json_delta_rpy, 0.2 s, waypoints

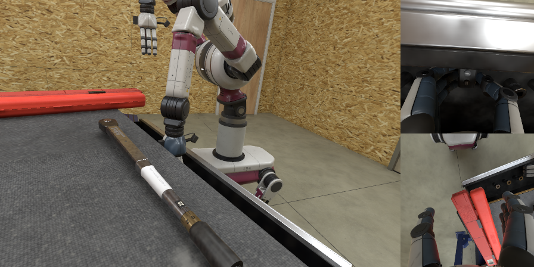R 514 35 427, 0 0 -100, 0 100 0, 126, tips 0 -75 145, 23 74 147, 0 74 147, -23 74 147. L 473 450 43, 0 0 -100, -27 96 0, 31, tips 0 25 145, 23 -24 146, 0 -24 146, -23 -24 146. Camera 625 1115 447, -32 -88 -34, -95 31 8

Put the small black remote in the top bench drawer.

{"right": {"position": {"x": 0.0, "y": -0.1, "z": 0.0}}, "left": {"position": {"x": 0.0, "y": 0.0, "z": -10.0}, "rotation": {"roll": 0.0, "pitch": -0.2, "yaw": 0.0}, "grip": 0.13, "thumb": {"thumb_x": 0.0, "thumb_y": -11.7, "thumb_z": -3.8}, "index": {"index_x": 0.0, "index_y": 7.7, "index_z": -1.9}, "middle": {"middle_x": 0.0, "middle_y": 6.2, "middle_z": -1.6}, "ring": {"ring_x": 0.0, "ring_y": 7.7, "ring_z": -1.9}}}
